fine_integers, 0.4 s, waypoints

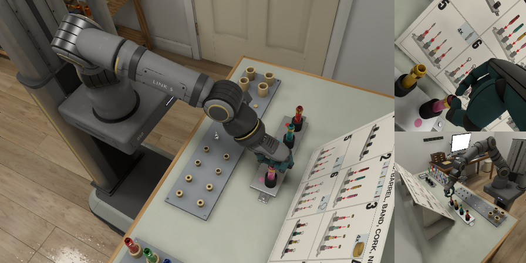R 596 -34 942, 0 0 -100, 100 6 0, 1, tips 14 28 90, 16 46 92, 6 37 56. Base. Camera 731 -416 1636, -39 45 -80, 84 53 -12
59588,-3408,94245,-21497,-22895,17,141,1448,2770,9024,1625,4595,9188,572,3745,5589,0,0,0

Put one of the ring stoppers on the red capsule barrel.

59683,-3510,98075,-21504,-22890,15,1016,1441,2375,9036,1525,5495,9188,472,3650,6254,15,3,0
